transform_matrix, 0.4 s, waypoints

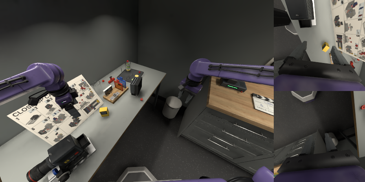R 477 -302 1111, -1 -1 -100, 77 64 -1, 37. L 410 301 1141, 0 0 -100, 87 50 0, 82. Base. Camera 130 -3 1537, 70 -3 -71, -4 -100 0
right matrix: -0.644 0.765 -0.006 0.477 0.765 0.644 -0.010 -0.302 -0.004 -0.011 -1.000 1.111; gripper: 0.037
left matrix: -0.496 0.868 -0.003 0.410 0.868 0.496 -0.003 0.301 -0.001 -0.004 -1.000 1.141; gripper: 0.082
base: 0.000 0.000 0.000

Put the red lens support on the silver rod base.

right matrix: -0.644 0.765 -0.007 0.477 0.765 0.644 -0.009 -0.302 -0.002 -0.011 -1.000 1.111
left matrix: -0.496 0.868 -0.005 0.411 0.868 0.496 -0.002 0.299 0.001 -0.005 -1.000 1.141
base: 0.111 -0.010 -0.183
